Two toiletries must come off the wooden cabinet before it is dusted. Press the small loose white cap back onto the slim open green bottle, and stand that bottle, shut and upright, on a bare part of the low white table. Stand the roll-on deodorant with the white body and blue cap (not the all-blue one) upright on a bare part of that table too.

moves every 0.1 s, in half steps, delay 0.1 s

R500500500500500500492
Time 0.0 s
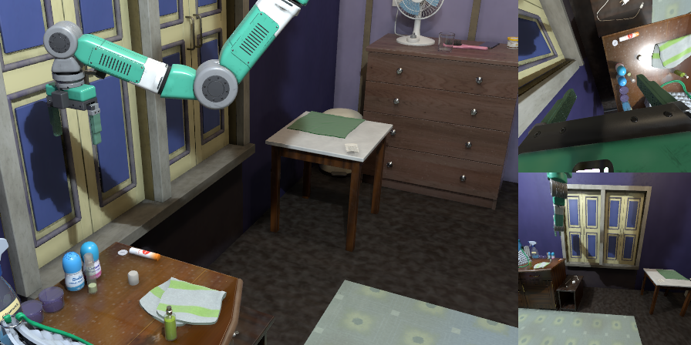C525 R393627564500600500589500455110e475595570

R505502496
R511504489500500500492
R525508476
R537512466500500500492
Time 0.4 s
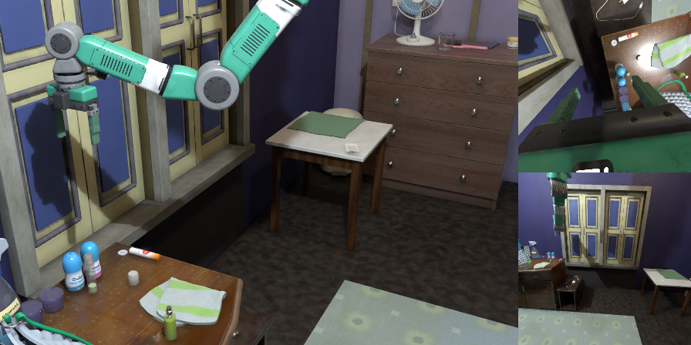C525 R394627563500600500589500455094e476595570

R550516454e544524466
R560522444500500500493e559526442
R568526435e567526436
R574526436500500500492e569526452
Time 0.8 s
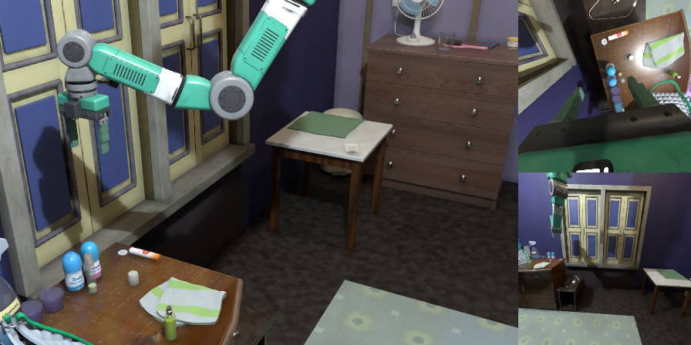C525 R404630553499600500589501455079e484599564

R572526440e565524473
R569524439502500499492
R565522443
R558520448499500498492
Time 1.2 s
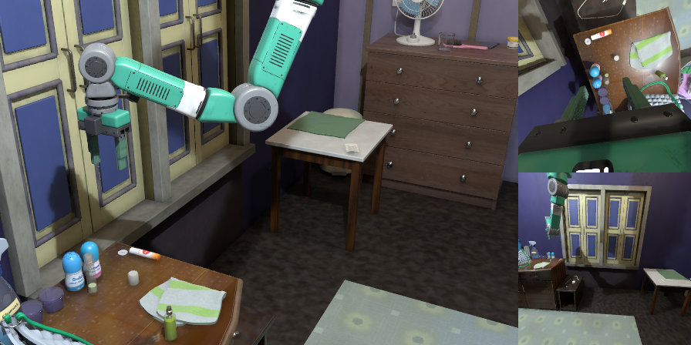C525 R417635542499600501589501455063e497604558

R545516460
R532510473
R518504484
hold
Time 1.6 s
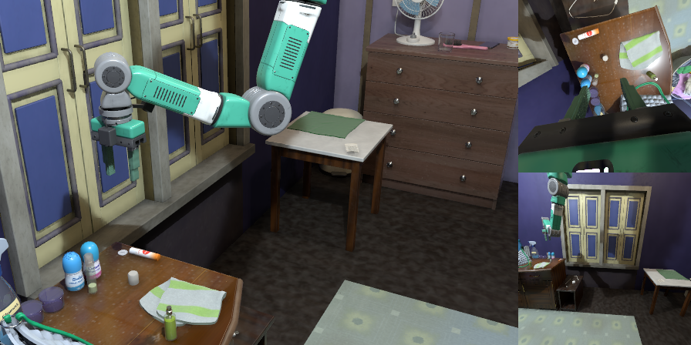C525 R426638534499600500589500455055e503607559

R502502499
hold
R500500500
R500500500
R500506500e499506498
R500516500e499516498
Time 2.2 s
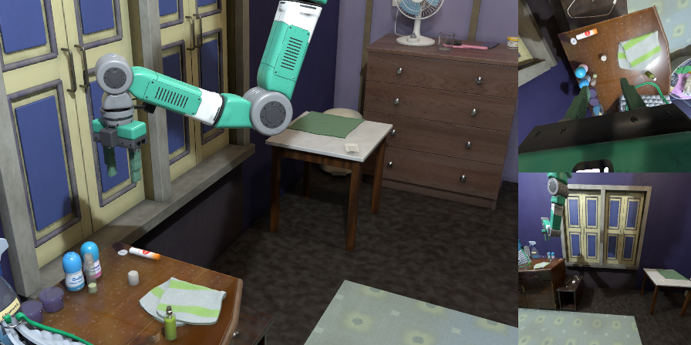C525 R426638534500600500589500455055e504607559

R500530500e499530498
R500540500e500540500
R500552500e501546502
R500558500e502548503
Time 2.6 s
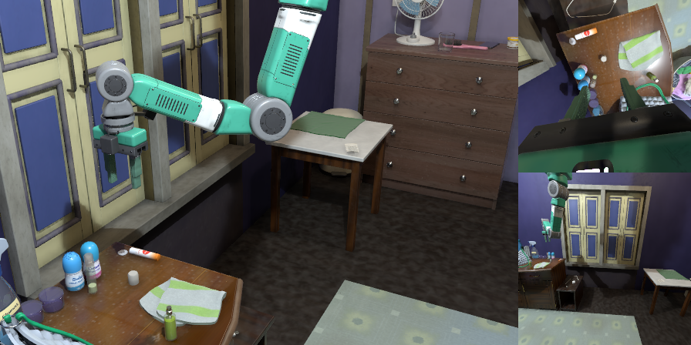C525 R426643534500600500589500455055e504612559

R500554500e501548502
R500552500e500548500
R500548500e500548500
R500546500e500548500
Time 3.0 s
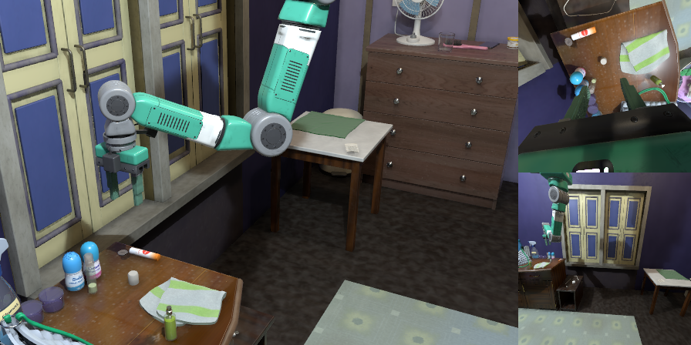C525 R426653534500600500589500455055e504621560

R500544500e499546498
R500546500e500546500
R500546500e500546500
R500546500e500546500
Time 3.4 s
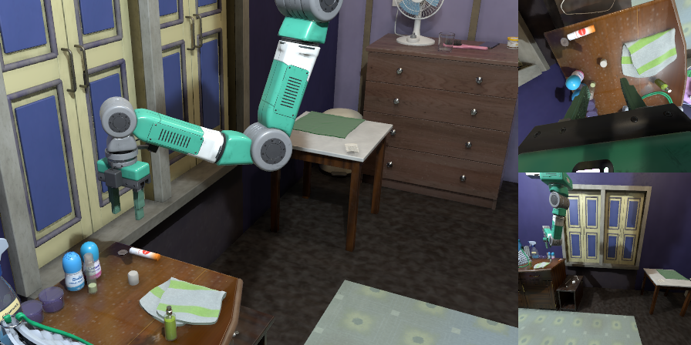C525 R426662534500600500589500455055e504630560

R500544500e499546498
R500544500e499546498
R500548500e500548500
R500548500e500548500
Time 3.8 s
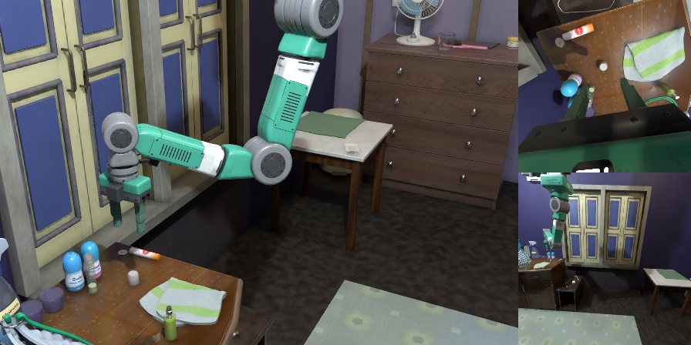C525 R426671534500600500589500455055e504639560

R500548500e500548500
R500546500e499546498
R500546500e500546500
R500544500e498546501
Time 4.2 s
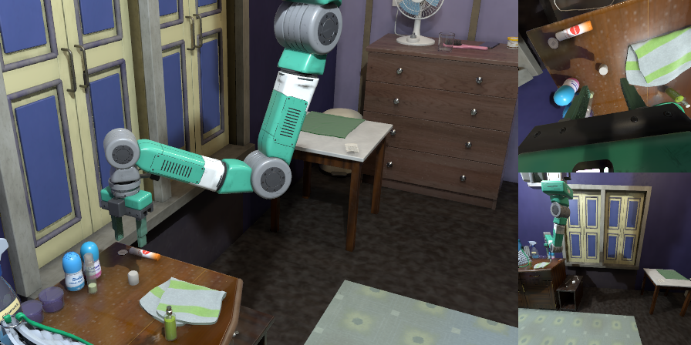C525 R426680534500600500589500455055e504648560

R500538500e496546498
R500526500e496538498
hold
R500504500
